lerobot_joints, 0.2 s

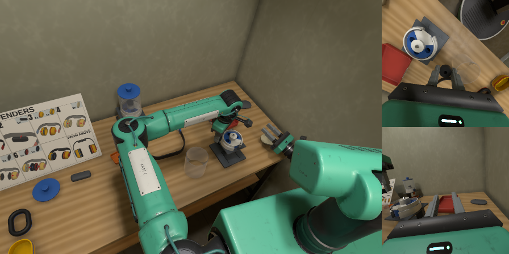R joints -10 18 13 108 -68 33 -85, 570 -334 142, 88 45 18, 45 -89 0, 33. L joints 85 10 -88 92 -96 91 120, 543 -66 186, 0 0 -100, -62 79 0, 29. Torso joints 669. Base. Camera 10 311 995, 58 -26 -77, -29 -95 10
{"right_j1.pos": -10.3, "right_j2.pos": 17.9, "right_j3.pos": 13.3, "right_j4.pos": 108.4, "right_j5.pos": -68.2, "right_j6.pos": 32.8, "right_j7.pos": -85.5, "right_grip.pos": 30, "left_j1.pos": 84.5, "left_j2.pos": 9.7, "left_j3.pos": -88.2, "left_j4.pos": 91.5, "left_j5.pos": -95.6, "left_j6.pos": 91.1, "left_j7.pos": 119.8, "left_grip.pos": 26, "t1.pos": 669.1, "forward.pos": 0.0, "left.pos": 0.0, "turn_left.pos": 0.0}

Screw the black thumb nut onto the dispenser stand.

{"right_j1.pos": -10.3, "right_j2.pos": 17.9, "right_j3.pos": 13.3, "right_j4.pos": 108.4, "right_j5.pos": -68.2, "right_j6.pos": 32.8, "right_j7.pos": -85.5, "right_grip.pos": 30, "left_j1.pos": 84.5, "left_j2.pos": 5.5, "left_j3.pos": -87.9, "left_j4.pos": 86.6, "left_j5.pos": -95.7, "left_j6.pos": 91.4, "left_j7.pos": 128.8, "left_grip.pos": 17, "t1.pos": 669.1, "forward.pos": 0.0, "left.pos": 0.0, "turn_left.pos": 0.0}
